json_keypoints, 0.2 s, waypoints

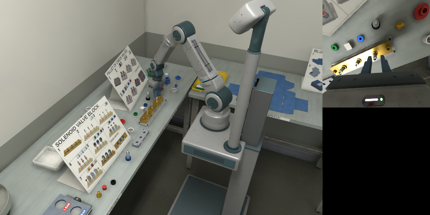R 496 -170 89, 0 0 -100, -32 -95 0, 25. Base. Camera -176 1230 1148, 33 -73 -60, -91 -42 1
{"arm": {"points": [496.1, -170.3, 209.2, 503.6, -149.1, 89.2, 489.0, -191.8, 89.3]}, "base": [0.0, 0.0, 0.000]}

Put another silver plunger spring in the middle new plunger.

{"arm": {"points": [490.8, -202.8, 239.4, 498.4, -181.1, 119.5, 484.3, -224.0, 119.3]}}
